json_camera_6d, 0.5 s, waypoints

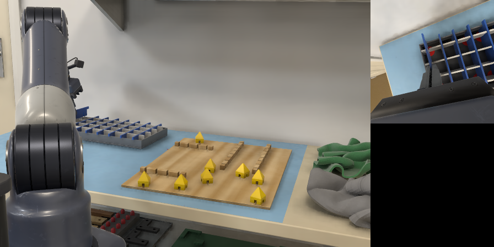R -369 -37 1439, 15 80 59, 92 11 -38, 3. Base. Camera 1171, 2 -97 -23
{"arm": {"position": [-0.369, -0.037, 1.439], "rotation": [0.366, -0.596, 0.715, 0.919, 0.112, -0.377], "gripper": 0.003}, "base": [0.000, 0.000, 0.000]}

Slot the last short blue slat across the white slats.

{"arm": {"position": [-0.369, -0.027, 1.440], "rotation": [0.365, -0.597, 0.714, 0.919, 0.112, -0.377], "gripper": 0.000}, "base": [0.000, 0.000, 0.000]}
